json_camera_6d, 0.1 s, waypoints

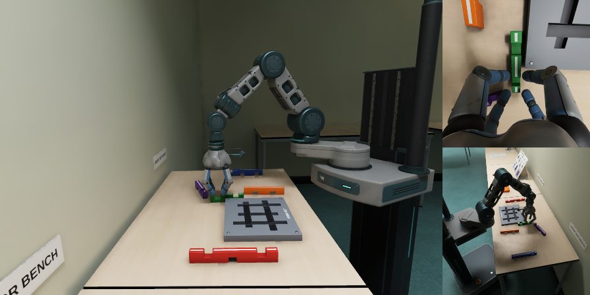R -13 162 1018, 4 98 19, -71 16 -69, 41, tips 0 -30 158, 30 0 157, 0 30 157, -30 0 157. Base. Camera 409, -3 -98 -20
{"arm": {"position": [-0.013, 0.162, 1.018], "rotation": [0.705, 0.114, -0.700, -0.709, 0.162, -0.687], "gripper": 0.041, "thumb": [0.000, -0.030, 0.158], "index": [0.030, 0.000, 0.157], "middle": [0.000, 0.030, 0.157], "ring": [-0.030, 0.000, 0.157]}, "base": [0.000, 0.000, 0.000]}

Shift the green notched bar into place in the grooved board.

{"arm": {"position": [-0.013, 0.180, 1.022], "rotation": [0.702, 0.114, -0.703, -0.711, 0.162, -0.684], "gripper": 0.041, "thumb": [0.000, -0.030, 0.158], "index": [0.030, 0.000, 0.157], "middle": [0.000, 0.030, 0.157], "ring": [-0.030, 0.000, 0.157]}, "base": [0.000, 0.000, 0.000]}
